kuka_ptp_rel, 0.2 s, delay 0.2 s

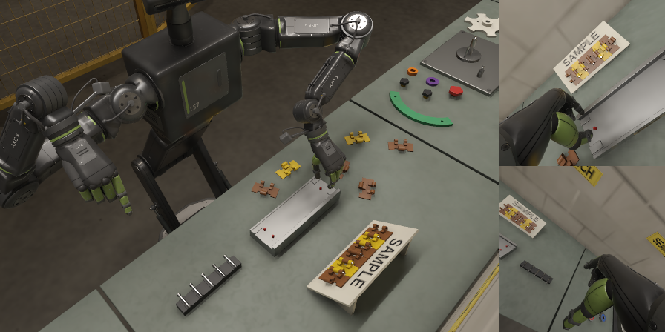R joints 34 83 27 121 97 -114 30, 296 -405 401, 0 0 -100, 100 0 0, 72, tips 15 -12 123, 15 106 124, 6 44 75, -10 40 66, -21 39 60. L joints 95 47 -117 127 38 -66 93, 433 145 81, 0 0 -100, -100 8 0, 20, tips 15 -22 125, 15 -71 126, 6 -44 74, -10 -41 66, -22 -39 60. Torso joints 462. Base. Camera 872 -555 1066, -49 45 -75, 70 72 -3

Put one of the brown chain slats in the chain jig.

R: PTP_REL {A1 0.21, A2 0.11, A3 -0.26, A4 -0.27, A5 0.00, A6 0.07, A7 -0.18}
R: GRIP(71.8)
L: PTP_REL {A1 6.86, A2 1.52, A3 -8.20, A4 -6.80, A5 12.50, A6 14.82, A7 -21.19}
L: GRIP(29.0)
L: SET_thumb({thumb_x -0.1, thumb_y 3.1, thumb_z 0.0})
L: SET_index({index_x 0.0, index_y -3.3, index_z 0.0})
SET_torso({t1 -1.0})
